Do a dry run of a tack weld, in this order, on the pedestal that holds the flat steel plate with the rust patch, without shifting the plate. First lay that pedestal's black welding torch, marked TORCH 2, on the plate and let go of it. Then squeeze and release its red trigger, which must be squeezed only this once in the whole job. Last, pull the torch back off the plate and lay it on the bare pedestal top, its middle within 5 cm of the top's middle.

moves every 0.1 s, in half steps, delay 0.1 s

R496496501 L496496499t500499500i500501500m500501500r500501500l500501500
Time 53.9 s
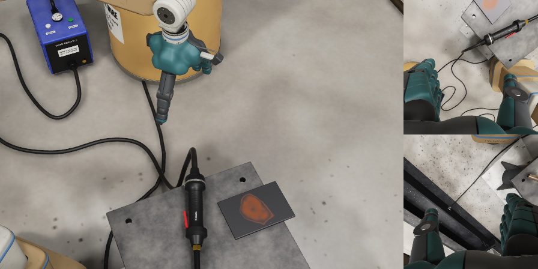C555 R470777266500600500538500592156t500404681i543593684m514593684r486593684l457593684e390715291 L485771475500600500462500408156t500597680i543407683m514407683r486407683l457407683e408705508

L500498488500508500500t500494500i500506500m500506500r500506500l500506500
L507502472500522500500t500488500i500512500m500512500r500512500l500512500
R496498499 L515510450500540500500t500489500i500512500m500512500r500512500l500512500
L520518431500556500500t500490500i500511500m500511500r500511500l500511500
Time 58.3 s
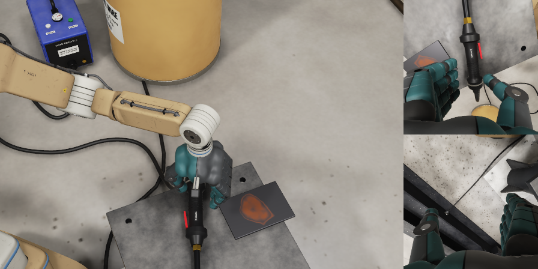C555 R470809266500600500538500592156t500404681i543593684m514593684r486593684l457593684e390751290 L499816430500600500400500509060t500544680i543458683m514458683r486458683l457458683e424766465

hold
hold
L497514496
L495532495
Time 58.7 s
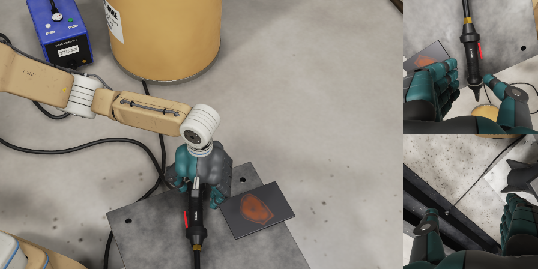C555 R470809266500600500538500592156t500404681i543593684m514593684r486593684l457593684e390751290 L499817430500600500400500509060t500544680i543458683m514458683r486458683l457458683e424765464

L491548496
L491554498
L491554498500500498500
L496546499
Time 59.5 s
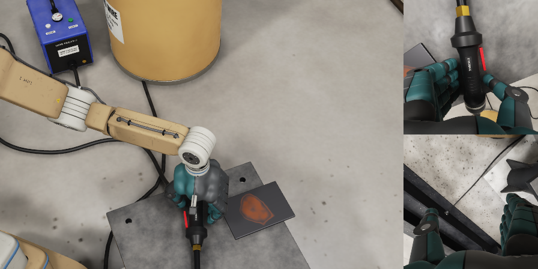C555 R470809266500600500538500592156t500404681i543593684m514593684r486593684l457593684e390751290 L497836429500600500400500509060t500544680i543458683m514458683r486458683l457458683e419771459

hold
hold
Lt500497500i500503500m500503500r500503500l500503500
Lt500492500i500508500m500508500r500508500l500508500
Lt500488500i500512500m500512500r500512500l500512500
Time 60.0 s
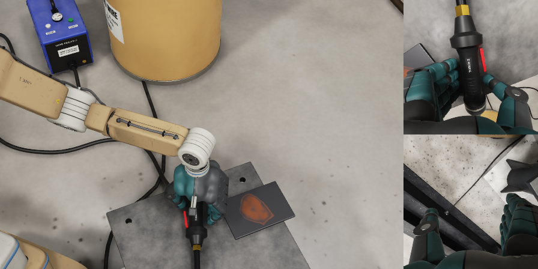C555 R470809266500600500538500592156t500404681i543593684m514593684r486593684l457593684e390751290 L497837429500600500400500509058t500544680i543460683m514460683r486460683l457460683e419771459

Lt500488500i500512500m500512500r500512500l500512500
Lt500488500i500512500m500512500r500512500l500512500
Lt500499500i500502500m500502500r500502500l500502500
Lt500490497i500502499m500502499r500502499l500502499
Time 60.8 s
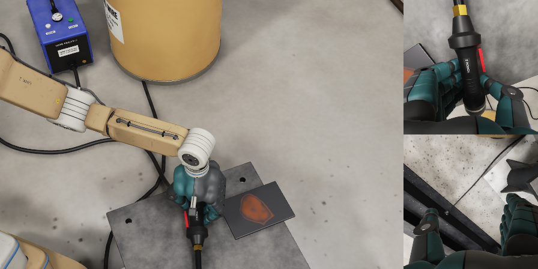C555 R470809266500600500538500592156t500404681i543593684m514593684r486593684l457593684e390751290 L497837429500600500400500509034t500531679i543472683m514472683r486472683l457472683e419771459

Lt500473490m500512497r500512497
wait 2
L500484500
L500474500
L500460498
L497454496
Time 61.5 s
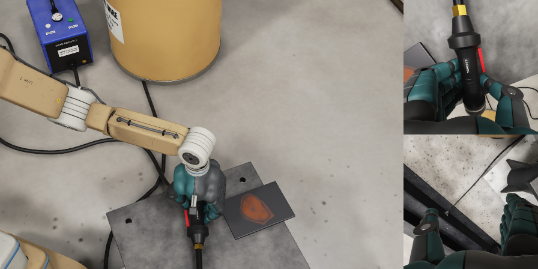C555 R470810266500600500538500592156t500404681i543593684m514593684r486593684l457593684e390751290 L497836429500600500400500508034t500531679i543472683m514472683r486472683l457472683e419771459

L498466498
L498472500
hold
hold
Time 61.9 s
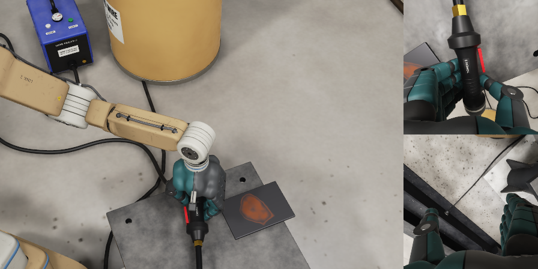C555 R470810266500600500538500592156t500404681i543593684m514593684r486593684l457593684e390751290 L497831429500600499400500508034t500531679i543472683m514472683r486472683l457472683e420770461

hold
hold
hold
L512486508500498498500
L526488520500492498500
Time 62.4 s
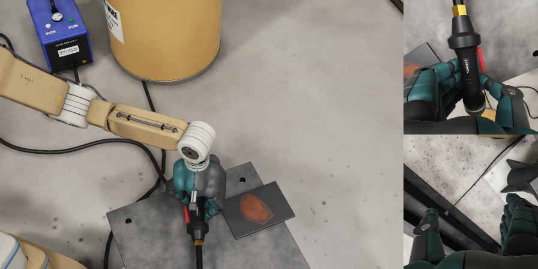C555 R470809266500600500538500592156t500404681i543593684m514593684r486593684l457593684e390751290 L497831429500600499400500508033t500531679i543472683m514472683r486472683l457472683e420770461

L544488528502488500500
L558488530502486500500
L565486531502484498500
L563488531502484498500
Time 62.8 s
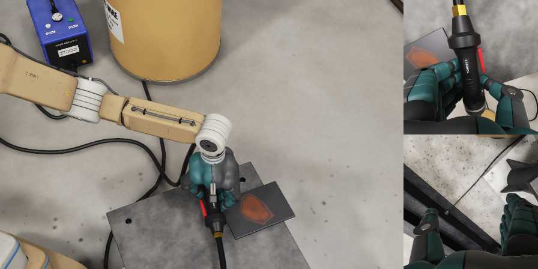C555 R470809266500600500538500592156t500404681i543593684m514593684r486593684l457593684e390751290 L509832435500600499400500497033t500531679i543472683m514472683r486472683l457472683e427765461

L565486531502484498500
L564482527502486498500
L549484523501488496500
L530488517501492496500
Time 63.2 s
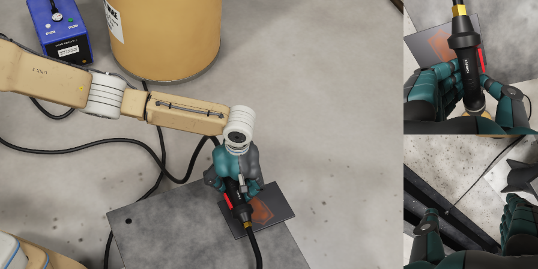C555 R470810266500600500538500592156t500404681i543593684m514593684r486593684l457593684e390751290 L523832442500600499401499484033t500531679i543472683m514472683r486472683l457472683e440754455

L510496508
L500498500
L496500499
L496494499
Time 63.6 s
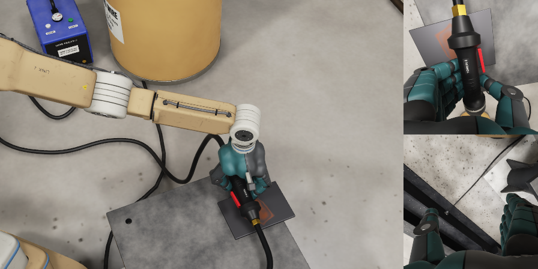C555 R470810266500600500538500592156t500404681i543593684m514593684r486593684l457593684e390751290 L526834443500600499402500482033t500531679i543472683m514472683r486472683l457472683e444750453

hold
hold
hold
L496494499t500486495i500506498m500506498r500506498l500506498
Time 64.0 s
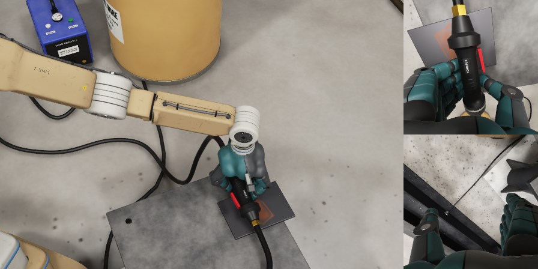C555 R470809266500600500538500592156t500404681i543593684m514593684r486593684l457593684e390751290 L526835443501600499402501482033t500531679i543472683m514472683r486472683l457472683e444751452

Lt500499500i500499500m500499500r500499500l500499500
Lt500501500
Lt500501500i500498500m500498500r500498500l500498500
Lt500501500i500498500m500498500r500498500l500498500
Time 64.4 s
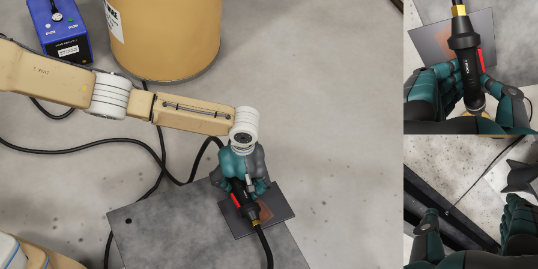C555 R470809266500600500538500592156t500404681i543593684m514593684r486593684l457593684e390751290 L526835443501600499402501482038t500534680i543470683m514470683r486470683l457470683e444751452

Lt500501499i500497500m500497500r500497500l500497500
Lt500508500i500490500m500492500r500492500l500491500
Lt500516500i500484500m500486500r500486500l500486500
Lt500522500i500483500m500484500r500484500l500484500
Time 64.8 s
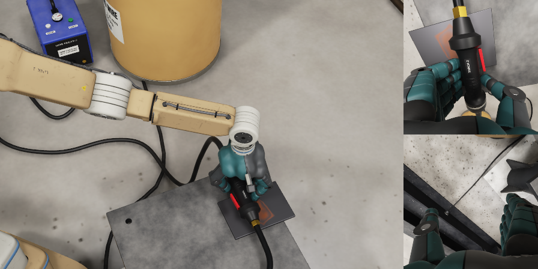C555 R470809266500600500538500592156t500404681i543593684m514593684r486593684l457593684e390751290 L526835443501600499402501482049t500539680i543464684m514464684r486464684l457464684e444750452

Lt500514500
Lt500507500i500494500m500494500r500494500l500494500
hold
L497492494500496500500
